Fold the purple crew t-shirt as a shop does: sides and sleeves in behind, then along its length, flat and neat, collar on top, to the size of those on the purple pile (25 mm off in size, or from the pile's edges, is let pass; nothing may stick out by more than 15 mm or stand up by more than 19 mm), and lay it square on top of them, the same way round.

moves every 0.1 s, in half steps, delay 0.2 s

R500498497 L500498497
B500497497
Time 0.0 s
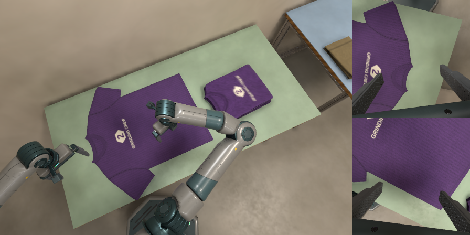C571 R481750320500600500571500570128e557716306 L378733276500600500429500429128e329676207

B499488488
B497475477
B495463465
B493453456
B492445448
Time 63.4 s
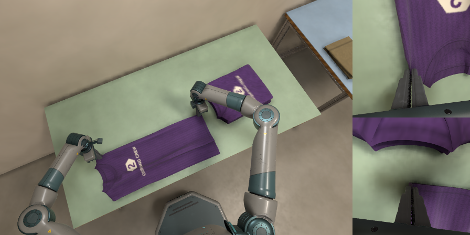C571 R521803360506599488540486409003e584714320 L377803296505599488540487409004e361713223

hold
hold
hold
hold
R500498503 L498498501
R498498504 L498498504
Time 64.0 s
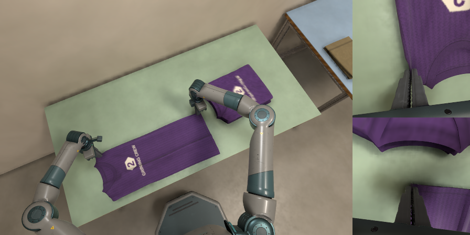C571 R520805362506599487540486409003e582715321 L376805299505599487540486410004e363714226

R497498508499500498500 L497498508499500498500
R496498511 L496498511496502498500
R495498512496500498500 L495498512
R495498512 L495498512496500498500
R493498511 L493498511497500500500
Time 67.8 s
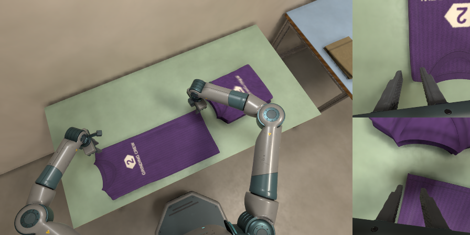C571 R515791364500600500549500413040e587706319 L378791307500600500549501413040e363705225

R471466420497460500500 L571466518500460500500
R469470414497456500500 L575470520500458500500
R465476409497454500500 L579476522502454499500
R461482405500452500500 L583482524502452499500
R457488400500452500500 L586488524502450499500
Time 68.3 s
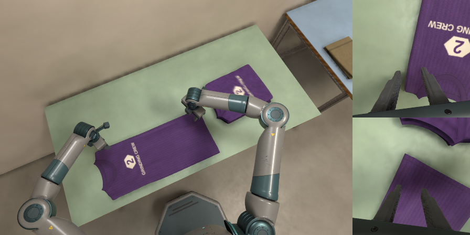C571 R510785349500600500570500429045e588702318 L391785311499600500571500429045e368701230

R453494398500450500504e465488506 L586494524500450500504e548486551
R450498395497448500500 L587496525500450500500
R449498394497448500500 L587498525500448500500
R449498394497448500500 L587498525502448499500
R446498394500448500500 L587500525502448499500
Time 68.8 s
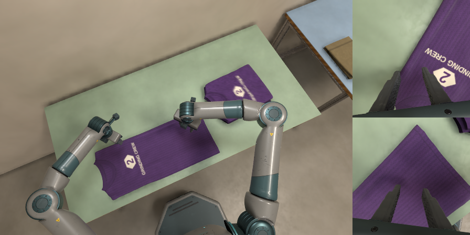C571 R501783331500600501590500456049e584700319 L407783316500600500590500456049e376698239

R445500395500450500500 L586500524502450499500
R443502396500450500500e427496507 L585500522500450500500
R443504399497452500500e423496505 L582502522500452500500
R445504402497454500500 L579502522500454500500
R446502406498456501500 L573502521502456499500
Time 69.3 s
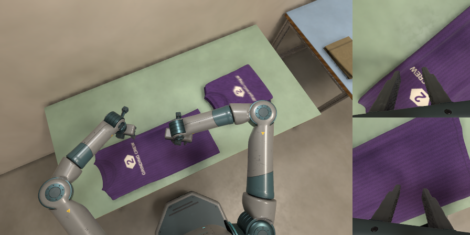C571 R492783313500600501599500485049e573698320 L422783321500600500599500485049e385696248

R448502411500458500500 L569502520502458499500
R450504417500460500500 L565504518502462499500
R454506421500464500500 L560504518500464500500e551500532
R457506429498468501500 L553504516500468500500
R461504436498470501507 L549504514501470502507
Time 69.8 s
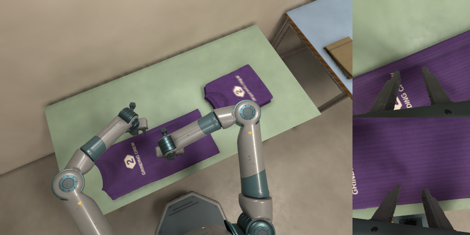C571 R481784295500600500599500515049e558698320 L437784326500600500599500516049e395695255

R465504443498474501500 L542504512501474502500
R470502452500478500500 L536504509502478499500
R479502466500484500500 L524502506502486499500
L514500501
hold
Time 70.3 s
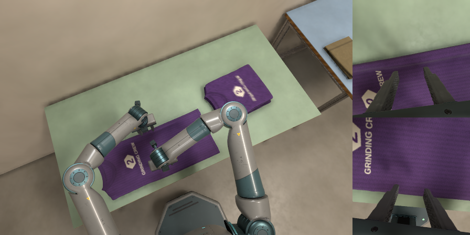C571 R473785281500600500593500537056e546699319 L447785329500600500593500537056e403695259

L503498497500498500500
L502498499
hold
hold
hold
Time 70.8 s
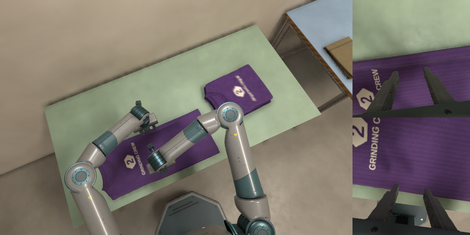C571 R471785279500600500591500541056e543699319 L449785329500600500592500540056e404695260

R500502497500500500496 L500502497500500500496
R500508497 L500508497
R500518497e496510501 L500518497
R502530496 L502528496
R500540494 L502538496
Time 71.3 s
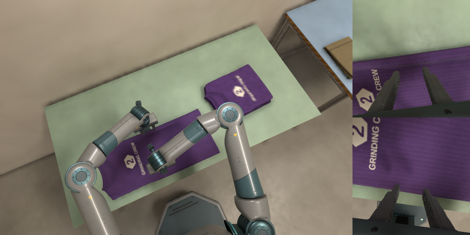C571 R471786279500600500591500541052e543699319 L449786329500600500591500541052e404695260

R502550493 L503548495
R502554493 L502556496
R502558493 L502558496
R502560493 L502560496
R502558493 L503558495
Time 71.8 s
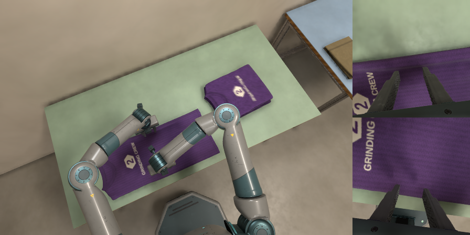C571 R472795278500600500591500541052e542704319 L449794329500600500591500541052e404700261

R500552494 L502550496
R500546494 L502544496
R500534494 L502532496
R502524496e494514500 L502524496
hold
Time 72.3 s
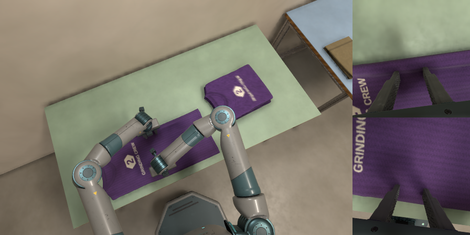C571 R472805277500600500591500541052e540712320 L449805329500600500591500541052e405706263

hold
hold
hold
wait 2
R500504497500500500495 L500502497500500500495
hold
